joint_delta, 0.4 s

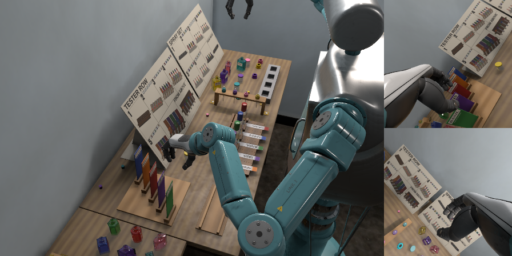R joints 78 77 -41 108 84 -85 17, 465 -401 398, 0 0 -100, 98 18 0, 36, tips 14 22 125, 24 73 126, 6 72 126. L joints 40 64 -41 133 37 -71 44, 460 252 214, 17 3 -98, -96 25 -16, 36, tips 15 -21 124, 24 -73 126, 6 -73 126. Torso joints 335. Base. Camera 148 934 1030, 27 -69 -67, -93 -36 0

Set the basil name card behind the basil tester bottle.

R501499500500499499500501t500500500i500500500m500500500 L458543508443476531609501t500501500
